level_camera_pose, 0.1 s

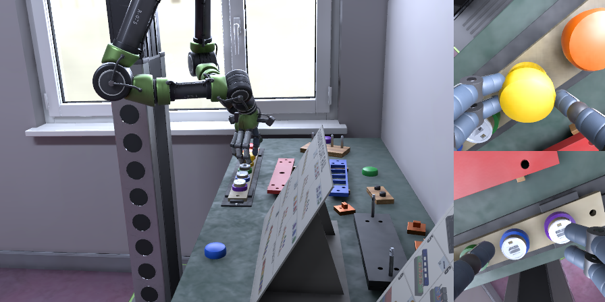R 52 440 1383, 0 100 0, -43 0 -91, 64, tips 0 -41 146, 12 40 146, -12 40 147. L 49 499 1574, -1 100 0, 80 1 60, 42, tips 0 29 145, 12 -30 146, -12 -31 146. Base. Camera 557, -1 29 96, 100 5 0
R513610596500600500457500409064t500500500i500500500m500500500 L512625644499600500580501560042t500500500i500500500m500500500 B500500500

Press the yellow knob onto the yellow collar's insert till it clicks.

Ri500501500 L512627644499600500580501560028t500476492i500520495m500522494
